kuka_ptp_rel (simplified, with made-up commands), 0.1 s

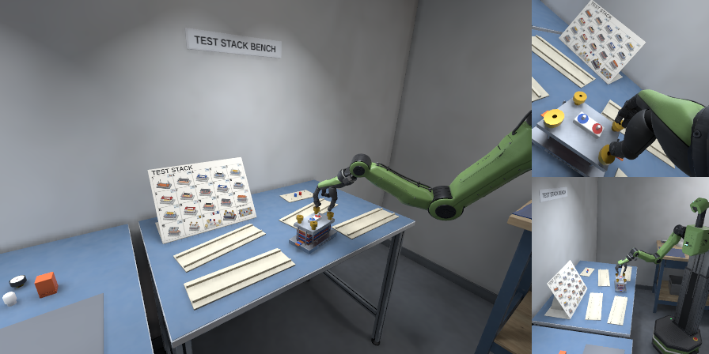R joints 24 15 92 -78 23, 612 -297 136, 6 -1 -100, 91 -41 6, 35, tips 15 22 124, 24 72 126, 6 72 125, -10 40 66. Torso joints 790. Base. Camera 539 613 559, 31 -89 -32, -94 -33 1

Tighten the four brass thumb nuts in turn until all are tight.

PTP_REL {A1 1.59, A2 -0.44, A3 -2.37, A4 0.95, A5 -7.11}
GRIP(35.6)
